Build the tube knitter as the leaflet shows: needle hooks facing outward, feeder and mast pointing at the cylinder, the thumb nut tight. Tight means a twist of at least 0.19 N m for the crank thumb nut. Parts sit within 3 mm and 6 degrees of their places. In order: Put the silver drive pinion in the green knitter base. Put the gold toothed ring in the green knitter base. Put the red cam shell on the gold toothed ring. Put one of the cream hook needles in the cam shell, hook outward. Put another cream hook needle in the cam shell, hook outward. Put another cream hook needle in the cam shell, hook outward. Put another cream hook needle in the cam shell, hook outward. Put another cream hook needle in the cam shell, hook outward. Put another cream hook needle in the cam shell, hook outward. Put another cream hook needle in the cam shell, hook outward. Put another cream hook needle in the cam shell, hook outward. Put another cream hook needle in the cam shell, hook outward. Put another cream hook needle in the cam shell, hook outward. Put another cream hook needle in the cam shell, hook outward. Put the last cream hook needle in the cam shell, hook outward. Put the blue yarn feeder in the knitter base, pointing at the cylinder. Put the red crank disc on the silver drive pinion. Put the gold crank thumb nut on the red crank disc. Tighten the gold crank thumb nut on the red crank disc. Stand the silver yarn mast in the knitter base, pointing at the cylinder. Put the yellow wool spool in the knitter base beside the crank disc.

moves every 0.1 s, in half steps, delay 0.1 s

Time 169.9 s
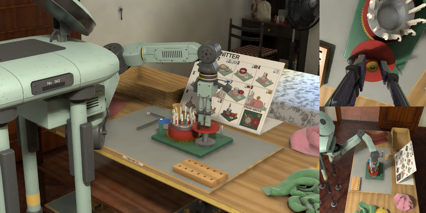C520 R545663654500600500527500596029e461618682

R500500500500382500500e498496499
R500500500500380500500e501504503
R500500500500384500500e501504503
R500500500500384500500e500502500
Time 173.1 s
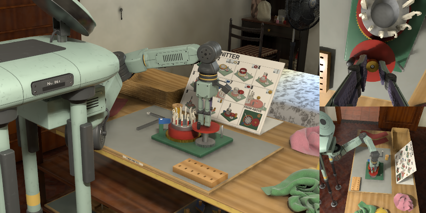C520 R545664653500600500558500582022e464626684

R498500499500620500500e500500500
R497500501500620500500e502502501
R497500501502616501500e500500500
R499500502502618501500e500500500
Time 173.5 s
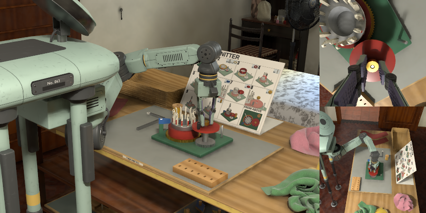C520 R545664653500600500600500509022e464626684

R499500502500618500500e501496498
R499500502500620500500e498498499
R499500502502616501500e502504501
R499500502502620501500e502502501
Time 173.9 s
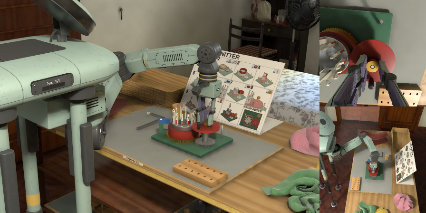C520 R545664653500600500571500430022e463626684

R499500502500612500500
R499500502500586500500
R499500502500554500515
R499500502500526500506
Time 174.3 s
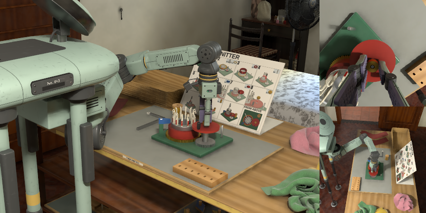C520 R545664653500600500501500400022e465629685

hold
hold
R500500500502492501500
R500500500502452501500e491478495
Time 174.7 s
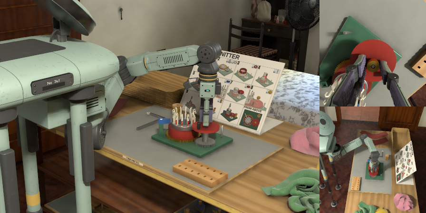C520 R545664654500600500489500401029e465630685

R500500500500408500500
R500500500501386498500
R500500500500384500500
R500500500498382499500e484454484
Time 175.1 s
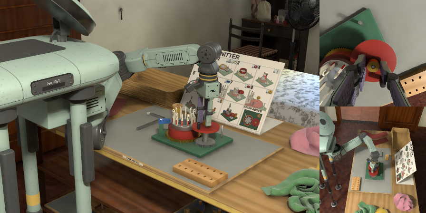C520 R545664654500600501544501410029e463624684

R500498500501382498500e486462487
R500498500500382500500e494484494
R501500498498384499500e499504502
R500502500500384500500e499502502
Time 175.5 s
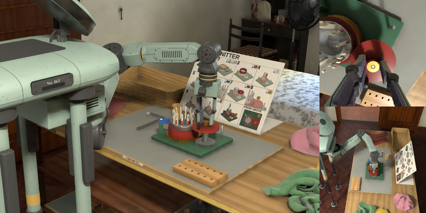C520 R545663653500600500597500476029e461617681

R500500500500382500500e501506503
R500500500500382500500e499496497
R500500500500380500500e500502500
R500498500500380500500e498498499
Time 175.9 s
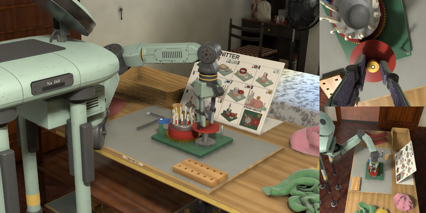C520 R545664653500600500582500557029e461617681

R500500500500382500500e501504503
R500500500500384500500e498496499
R500500500500382500500e500500500
R500500500500384500500e500502500
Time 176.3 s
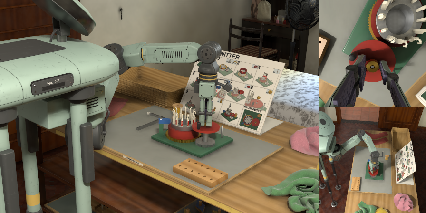C520 R545664653500600500508500600029e461617681

R500500500500384500500e500502500
R500500500500382500500e503506503
R500500500500384500500e500498500
R500500500500382500500e500500500
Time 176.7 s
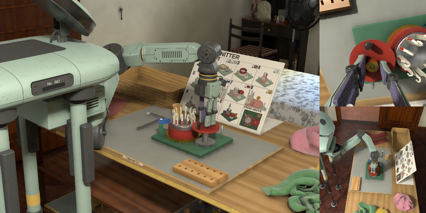C520 R545664654500600500430500572029e461618682

R500500500500384500500e499496497
R500500500500380500500e502504501
R500500500500386500500e499494497
R500500500500414500500
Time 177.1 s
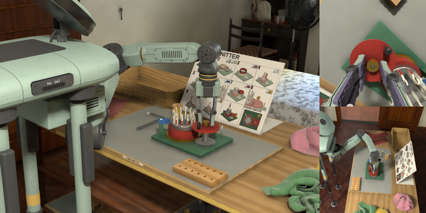C520 R545664654500600500400500493029e461617681

R498500499500448500472
R500500500500476500500
hold
hold
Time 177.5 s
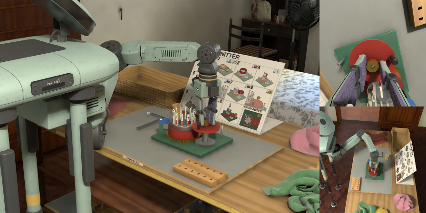C520 R545664653500600500413500450023e460614680

R502500501500500500500
hold
hold
hold
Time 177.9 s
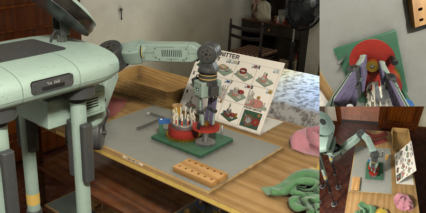C520 R545664653500600500414500449022e460614680

R502500501500550500500
R502500501500598500500
R502500501500616500500e517548518
R502500501500618500500
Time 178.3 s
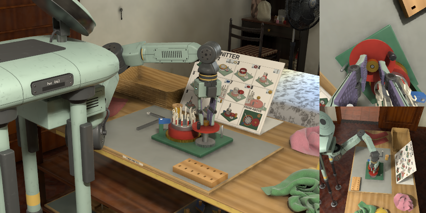C520 R545664653500600500402500482022e461618682

R500500500500618500500
R500500500500618500500e507518504
R500500500500618500500e506510502
R500500500500618500500e502502501
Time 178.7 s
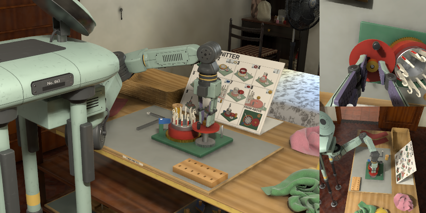C520 R545664654500600500423500563022e463625684

R500500500499616502500e502502501
R500500500499618502500e501496498
R498500499500616500500e500500500
R498500499500616500500e498496499
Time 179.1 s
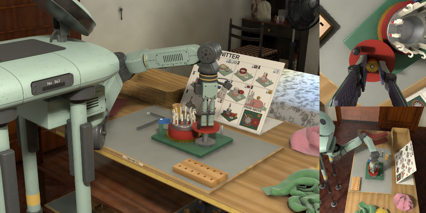C520 R546664654500600500499500600022e464626684

R498500499500618500500e500500500
R498500499500616500500e504506501
R498500499502616501500e500500500
R497500501502618501500e500500500
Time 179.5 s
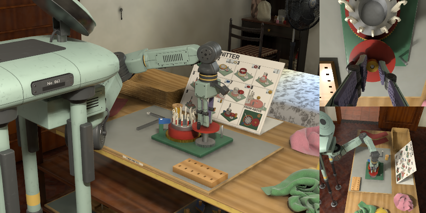C520 R546664653500600500575500566022e464626684

R497500501500616500500e498496499
R497500501500618500500e500500500
R497500501502616501500e501496498
R497500501502618501500e504506501
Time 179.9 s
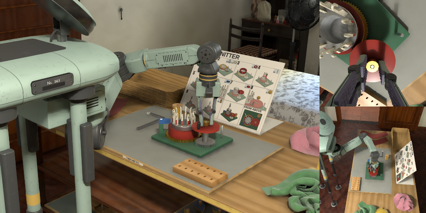C520 R546664653500600500599500486022e464626684

R499500502500618500500e498498499
R499500502500616500500e502504501
R499500502502618501500e499494497
R499500502502614501500e500500500
